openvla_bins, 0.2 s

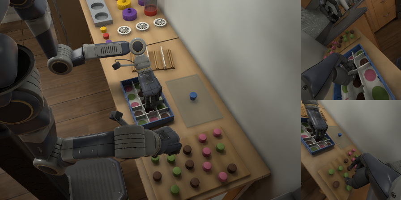R 33 152 753, 0 61 79, 77 -50 39, 18, tips 15 24 124, 15 70 125, 6 43 74, -10 40 66, -21 39 60. L -10 15 1031, 4 69 72, -40 -65 65, 7, tips 15 -35 124, 24 -56 125, 6 -58 125, -10 -40 64, -22 -39 57. Base. Camera 852, 0 -61 -79

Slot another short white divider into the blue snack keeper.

128 128 128 128 128 128 48 128 128 128 128 128 128 128 128 128 128 128 128 128 128 128 128 124 123 128 128 128 33 128 128 128 128 126 128 128 127 128 128 128 129 128 128 129 128 128 128
